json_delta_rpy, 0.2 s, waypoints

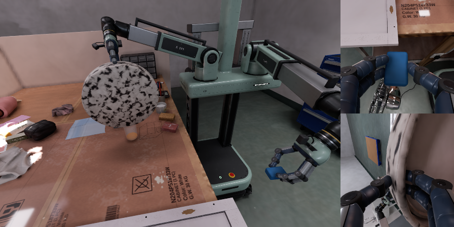R 223 -656 463, 80 11 -59, -59 -8 -81, 7, tips 0 -16 145, 12 9 143, -12 8 143. L 654 -140 163, -8 -67 -73, -99 12 0, 28, tips 0 23 145, 12 -20 146, -12 -24 146. Camera 933 -530 601, -85 12 -51, 17 98 -5

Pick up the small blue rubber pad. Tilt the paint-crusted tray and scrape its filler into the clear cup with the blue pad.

{"right": {"position": {"x": -2.5, "y": 0.1, "z": 1.2}, "rotation": {"roll": 0.1, "pitch": -0.6, "yaw": 0.0}, "grip": 0.00, "thumb": {"thumb_x": 0.0, "thumb_y": 18.1, "thumb_z": -8.1}, "index": {"index_x": 0.0, "index_y": -17.0, "index_z": -9.0}, "middle": {"middle_x": 0.0, "middle_y": -19.0, "middle_z": -10.0}}, "left": {"position": {"x": 0.1, "y": 0.1, "z": -0.1}, "rotation": {"roll": -0.1, "pitch": 0.0, "yaw": -0.3}, "grip": 0.10, "thumb": {"thumb_x": 0.0, "thumb_y": -17.5, "thumb_z": -6.3}, "index": {"index_x": 0.0, "index_y": 10.5, "index_z": -3.2}, "middle": {"middle_x": 0.0, "middle_y": 21.5, "middle_z": -8.7}}}
